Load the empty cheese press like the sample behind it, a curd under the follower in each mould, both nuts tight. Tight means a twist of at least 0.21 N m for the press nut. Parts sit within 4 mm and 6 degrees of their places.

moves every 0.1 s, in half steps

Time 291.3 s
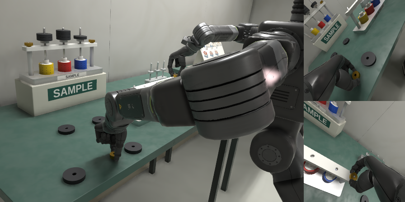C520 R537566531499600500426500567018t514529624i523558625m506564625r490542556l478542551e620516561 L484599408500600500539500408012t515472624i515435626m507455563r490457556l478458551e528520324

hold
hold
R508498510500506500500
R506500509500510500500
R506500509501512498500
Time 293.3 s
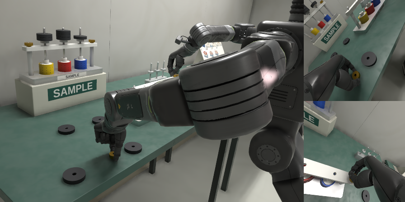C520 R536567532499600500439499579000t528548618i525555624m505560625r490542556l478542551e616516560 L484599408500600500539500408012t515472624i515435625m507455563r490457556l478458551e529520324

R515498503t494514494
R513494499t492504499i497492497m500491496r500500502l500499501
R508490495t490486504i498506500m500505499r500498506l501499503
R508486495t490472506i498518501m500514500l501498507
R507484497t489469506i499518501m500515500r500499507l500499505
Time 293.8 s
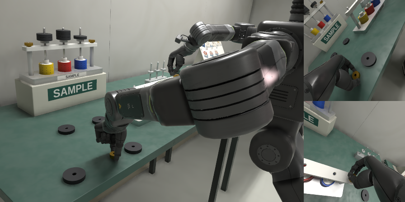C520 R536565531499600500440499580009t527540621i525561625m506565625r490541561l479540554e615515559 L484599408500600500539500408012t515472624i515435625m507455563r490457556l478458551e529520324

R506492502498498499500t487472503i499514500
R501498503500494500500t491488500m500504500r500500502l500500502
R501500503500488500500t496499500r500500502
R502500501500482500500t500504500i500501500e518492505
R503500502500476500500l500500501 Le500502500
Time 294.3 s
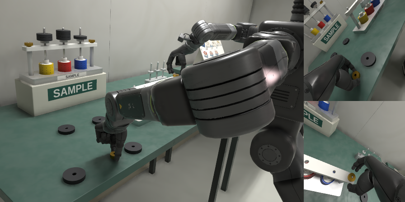C520 R537564531500600500433500575044t514517624i524575625m506576625r490540566l479540559e618515560 L484599408500600500539500408012t515472624i515435625m507455563r490457556l478458551e528519324

R502498504500470500500
R503502502500468500500
R502496501499468502500
R502500501499466502500
R503500502500466500500
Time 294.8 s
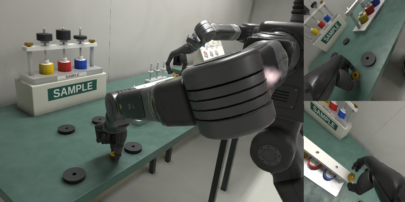C520 R537564532500600500415500552042t515518624i524575625m506576625r490541566l478539559e625516562 L484599408500600500539500408012t515472624i515435625m507455563r490457556l478458551e528520324

R503502502500470500500e526496505
R503502502500472500500
R502504504500476500500
R502506504497480501500
R502506504497484501500
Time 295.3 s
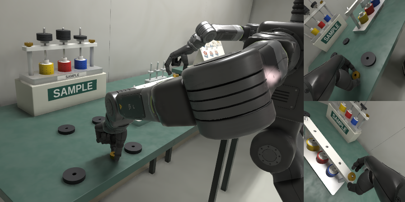C520 R537565532500600500405500532042t515518624i524575625m506576625r490541566l478539559e630516563 L484599408500600500539500408012t515472624i515435625m507455563r490457556l478458551e528520324

R501504503500486500500
R501504503500490500500
R502502501500494500500
hold
hold
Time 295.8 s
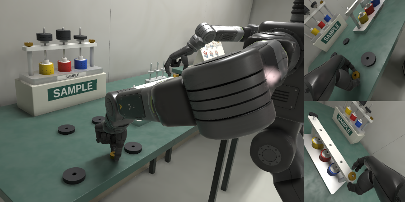C520 R537566532500600500403500523042t515518624i524575625m506576625r490541566l478539559e632516563 L484599408500600500539500408012t515472624i515435625m507455563r490457556l478458551e528520324

hold
Rt500505500i500495500m500495500
Rt500510500i500489500m500489500
Rt500511500i500489500m500488500
Rt500510500m500490500
Rt501508498i499498499m500498499r500500499
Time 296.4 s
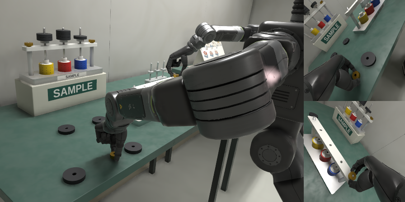C520 R537566532500600500403500523023t515527625i524565625m506564626r490541566l478539559e632516563 L484599408500600500539500408012t515472624i515435625m507455563r490457556l478458551e528520324

R501500503t502523492i498491497m500493496r500500497l501500498
Rt504536483i497483493m499486491
Rt504537482i498482493m499485492r500500497l501500497
Rt504538481i497479492m499482492r500500497
Rt504538482m500483493l500500498
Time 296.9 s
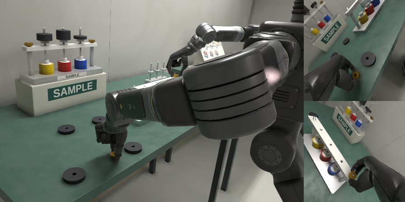C520 R538567532500600500403500523018t516530624i523564625m505562623r490540562l479540556e632517563 L484599408500600500539500408012t515472624i515435625m507455563r490457556l478458551e528520324

Ri497479492r500500497l500500498
Rl500500498
Rt503536483i498480493m500486493r500500497l500501498
Rt502534485i498482494m500487494l500501498
Rt502532486i498483494m500488495r499501498l500501498
R499498502500502500500t501530488i498484495m500489496l500501498
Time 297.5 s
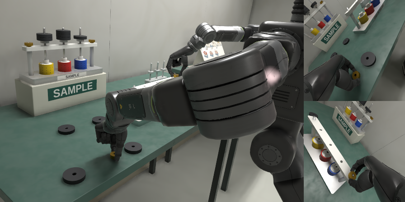C520 R538566532500600500403500523019t516529624i524564625m506562624r490541558l479541552e632517563 L484599408500600500539500408012t515472624i515435625m507455563r490457556l478458551e528520324

R499498502499506502500t501528489i497485495m500490496r500501499
R499498502499508502500t501527490i497486495r500501499l500501499
R499500502500508500500t501526490m500490496
R499500502500508500500t501525490i498487495m500491496r500501499
R501500503500510500500t501525491r500501499
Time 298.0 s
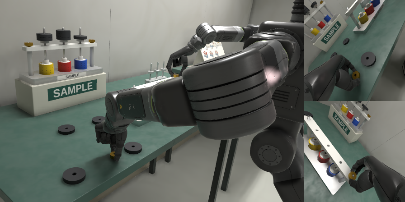C520 R537566532500600499405500530019t514529624i524563625m506562624r490542556l478542551e631517563 L484599408500600500539500408012t515472624i515435625m507455563r490457556l478458551e528520324

R501500503500510500500t502528490i498486496m500490496
R500500504500510500500t504531488i498485495m500488495
R500500504500510500500t504532486i498484494m500487494
R501500503500510500500t504532487m499488495
R501500503500510500500t504530488i497486495
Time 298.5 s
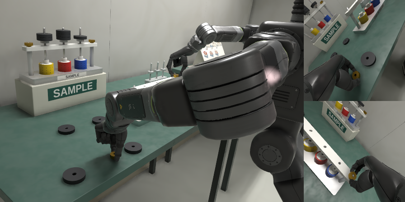C520 R537566532499600500408500539018t513529624i525562625m506562624r490543556l478542551e629517563 L484599408500600500539500408012t515472624i515435625m507455563r490457556l478458551e528520324

R501500503500508500500t505530488
R501500503500508500500
Rt506529489i497487495m500489495
Rt507528489
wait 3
Rt509537483i497482493m500485493
Rt509539481i496481492m500484492
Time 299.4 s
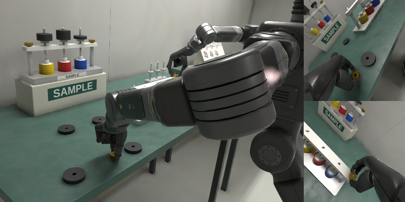C520 R538566532499600500409500542018t512529624i525562625m505562624r490543556l478542551e628517562 L484599408500600500539500408012t515472624i515435625m507455563r490457556l478458551e528520324

Rt510541480i496478492m500481492
Ri496478491
hold
R501500503
Rt508538482i494481492m498484492
R499500502500502500500t508535485i494483493m498485493
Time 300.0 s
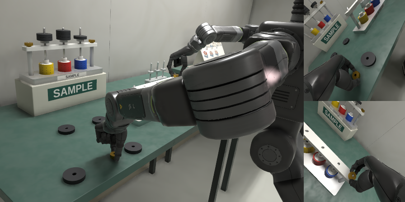C520 R537566532499600500410500543018t513529624i525562625m506562625r490543556l478542551e628517562 L484599408500600500539500408012t515472624i515435625m507455563r490457556l478458551e528520324

R499500502500506500500t508534486m499486494
R501500503500508500500t509534486
R502500504500510500500
R502500504500510500500
hold
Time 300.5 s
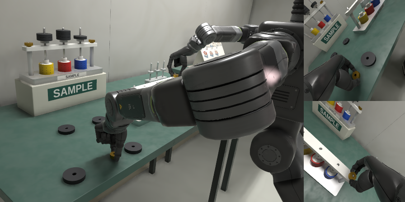C520 R537566532499600500413499548019t512529624i524562625m506562625r490543556l478542551e627517562 L484599408500600500539500408012t515472624i515435625m507455563r490457556l478458551e528520324

R502500504498504499500
R502500504498504499500t511534486i497483494m499486494
R502500504500506500500
hold
R501500503500504500500
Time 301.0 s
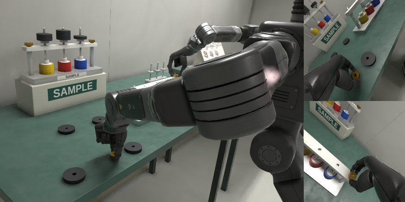C520 R537566532499600500414499551018t513529624i524562625m506562625r490543556l478542551e627517562 L484599408500600500539500408012t515472624i515435625m507455563r490457556l478458551e528520324

R501500503501504498500t511532487
R502500504500506500500
R502500504500506500500m500487494
hold
R501500503500500500500
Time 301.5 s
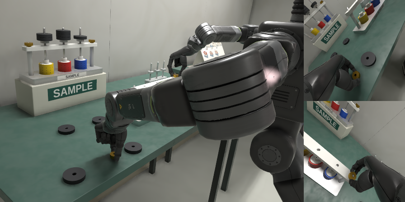C520 R538566532499600500415499553019t513529624i524562625m507563625r490543556l478542551e626517562 L484599408500600500539500408012t515472624i515435625m507455563r490457556l478458551e528520324

hold
hold
hold
Rt512532487m499486494
hold
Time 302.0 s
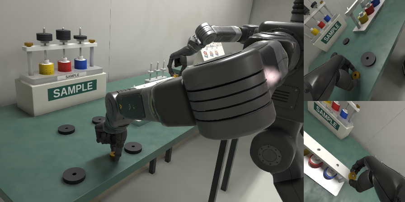C520 R537566532499600500415499552019t514529624i524562625m507563625r490543556l478542551e626517562 L484599408500600500539500408012t515472624i515435625m507455563r490457556l478458551e528520324

R502500501500504500500
R502500501500508500500
R501500503500510500500
R501500503500510500500
R501500503500508500500
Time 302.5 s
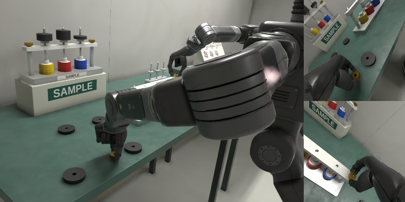C520 R537566532499600500417499556019t514529624i524562625m507563625r490543556l478542551e625517562 L484599408500600500539500408012t515472624i515435625m507455563r490457556l478458551e528520324

R503500502498510499500
R502500504498510499500
R502500504500510500500
hold
R502500501500506500500
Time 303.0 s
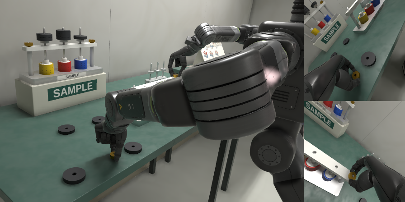C520 R538566532499600500421499561019t515529624i524562626m507563625r490543556l478542551e624517562 L484599408500600500539500408012t515472624i515435625m507455563r490457556l478458551e528520324

hold
R502500504500504500500
R502500504500504500500
hold
R501500503500504500500
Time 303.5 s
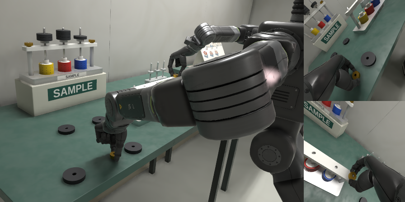C520 R538566532499600500422499563019t515529624i524562625m507563625r490543556l478542551e623517561 L484599408500600500539500408012t515472624i515435625m507455563r490457556l478458551e528520324

hold
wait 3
Rt512532487i496483493
hold
hold
Rt512534486i497482493m498485493
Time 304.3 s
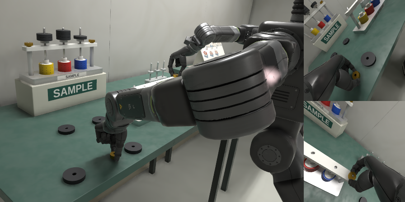C520 R538566532499600500423499563019t517528624i523563626m507561625r490543556l478542551e623517561 L484599408500600500539500408012t515472624i515435625m507455563r490457556l478458551e528520324

hold
Rt509535485i498480492m499490495
Rt508535485i498479492m501492496
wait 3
R500500500500500500500t507534486
hold
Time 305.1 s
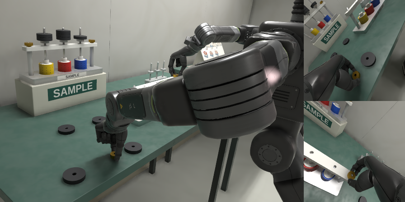C520 R538566533499600500423499564018t518529624i524564626m506559624r490543556l478542551e623517561 L484599408500600500539500408012t515472624i515435625m507455563r490457556l478458551e528520324

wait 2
Rt504526490i497484494m499494497
Rt501509498i499494498m500498499
Rt500499500i500501500m500501500
Rt501499500m501501500
Rt501498500i500502500m500502500
Rt501498500i500502500m500502500
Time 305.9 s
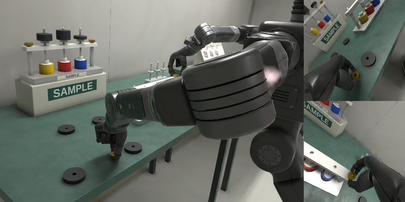C520 R538566533499600500423499564023t517526625i524566626m506561624r490543556l478542551e623517561 L484599408500600500539500408012t515472624i515435625m507455563r490457556l478458551e528520324

Rt500496500i500505500m500507500r500499501l500499501
Rt499494500i500506500m500511501r500497503l500500503
Rt498496500m500510501r500498506l500499504
R501498503m500505501l501497504
Rt498500500r500500503l501498505
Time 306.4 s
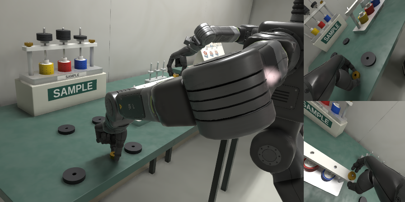C520 R538566532499600500423499564037t516520625i524573626m506573625r490540562l478539556e623517561 L484599408500600500539500408012t515472624i515435625m507455563r490457556l478458551e528520324

R500498500500494500500t499501500r500500502l500500503
R499498497499484502500r500500502l500500503
R499498497499474502500r500500502
R499500497500466500500r500500502
R500500500500466500500r500500502
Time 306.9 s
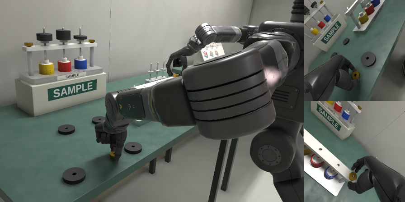C520 R537566531499600500411499547036t515521625i524573626m506573625r490540565l478539559e626518562 L484599408500600500539500408012t515472624i515435625m507455563r490457556l478458551e528520324

R499498502500470500500
R502498501500478500500
R502498501499486502500
R502498501497494501500
hold
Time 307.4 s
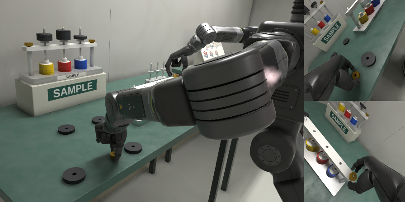C520 R537566531499600499406500533036t515521625i524573626m506573625r490540566l478539559e630518563 L484599408500600500539500408012t515472624i515435625m507455563r490457556l478458551e528520324

hold
R502500501
hold
hold
R502500504
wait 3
Rt500506500i500494500m500495500
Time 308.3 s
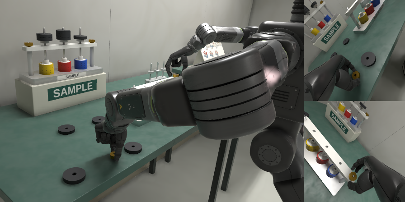C520 R537566532499600499406500534036t515521625i524572626m506572625r490540566l478539559e630518563 L484599408500600500539500408012t515472624i515435625m507455563r490457556l478458551e528520324

hold
Ri500493500m500495500
Rt500505500i500493500m500495500
Rt499500500i500499500m500495500
Rm500495500
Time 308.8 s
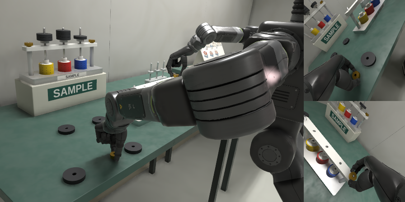C520 R537566531499600499406500534023t515526625i524564626m506565626r490540566l478539559e630518563 L484599408500600500539500408012t515472624i515435625m507455563r490457556l478458551e528520324

Rt500509498i499494499m500497499
Rt502525492i498486496m500490495r500501498l500500498
Rt503528490i498485495m500489494r500500497l501500497
Rt503530488i498485494m499488494
Rt503533487i497483494m499486494r500500497l501501497
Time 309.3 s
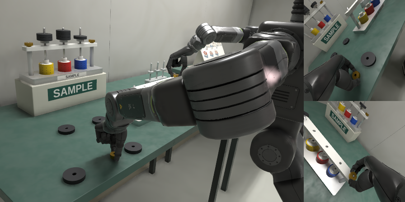C520 R537567531499600499406500534019t516529624i524562625m506563625r490540563l479539556e630518563 L484599408500600500539500408012t515472624i515435625m507455563r490457556l478458551e528520324

Rt504536484i497481493m499484493r500500497
Rt504538482i497480492m500483492l500500498
Rt504539482r500500497l500500498
R501498503500498500500t505541480i496479491m500483492l500500498
Rm499482491r500501497l500501498
Rt504541479l500501498
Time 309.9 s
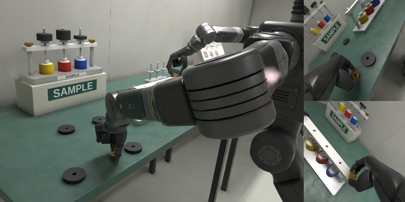C520 R537566532499600499406500533018t517529624i526561625m506562625r490541558l479540552e630518563 L484599408500600500539500408012t515472624i515435625m507455563r490457556l478458551e528520324

hold
Rr499501499l500501499
R500498500500504500500
R500498500500508500500
R500498500500512500500i494478490r500502499
R500498500500514500500
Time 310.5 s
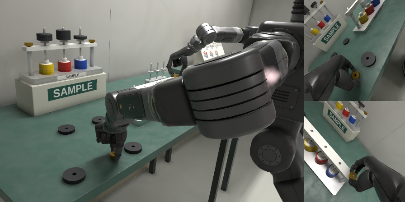C520 R537566532499600499407500537018t516529624i526561625m506563625r490542557l478541551e629518562 L484599408500600500539500408012t515472624i515435625m507455563r490457556l478458551e528520324

R500498500500514500500
R500498500500514500500
R500498500500514500500e487492499
R500498500500514500500
R500498500500514500500
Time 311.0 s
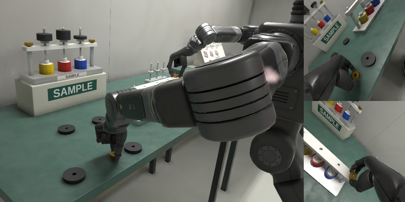C520 R537567531499600500413499550017t513530624i526560625m506563625r490543556l478542551e626518562 L484599408500600500539500408012t515472624i515435625m507455563r490457556l478458551e529521323

R499498502500514500500t509540480
R501498503500514500500
R501498503500514500500
R501498503500512500500t511540480
hold
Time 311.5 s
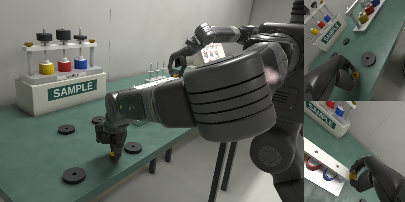C520 R537567531499600500420499560017t511530624i527560625m506564625r490543556l478542551e623518562 L484599408500600500539500408012t515472624i515435625m507455563r490457556l478458551e529521323

Rt513541479i493479490
hold
hold
Rt514542479i503476491
hold
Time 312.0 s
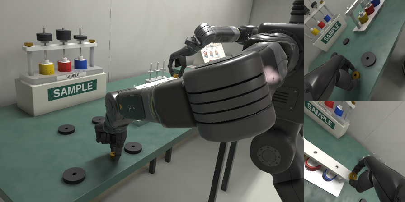C520 R537566532499600500420499560019t512529624i518563625m506562624r490543556l478542551e623518562 L484599408500600500539500408012t515472624i515435625m507455563r490457556l478458551e529521323

hold
Ri497474489m500487494
hold
hold
Rt507541479i504475490m500490496
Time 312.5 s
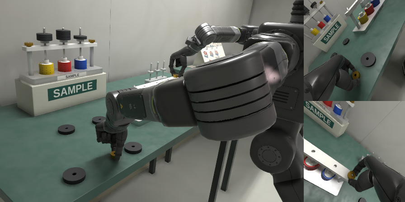C520 R538567533499600500421499561016t517529624i516564625m505558623r490543556l478542551e624518562 L484599408500600500539500408012t515472624i515435625m507455563r490457556l478458551e529521324

hold
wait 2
Rt506541479i504474489
hold
Rt505541479i501473488m500491495
Lt500487497
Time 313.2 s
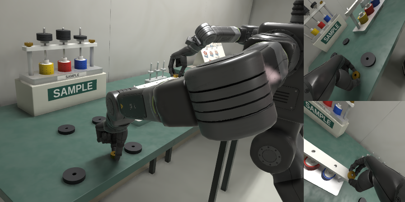C520 R538566532499600500421499561015t515530624i530562625m506558624r490543556l478542551e624518562 L485599408500600500539500408012t515472624i515435625m507455563r490457556l478458551e529521323

hold
Rt508540480i494475489m500487494
hold
hold
hold
